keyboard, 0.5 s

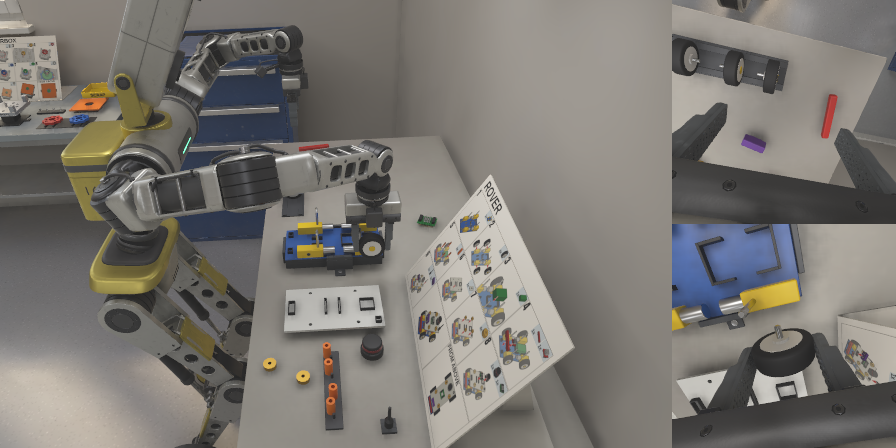R 58 659 820, 0 100 0, 100 0 5, 57. L -136 571 1324, 0 100 0, -4 0 100, 110. Base. Camera 753, -2 59 81, 100 3 0

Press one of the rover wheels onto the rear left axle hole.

R> f41 x10
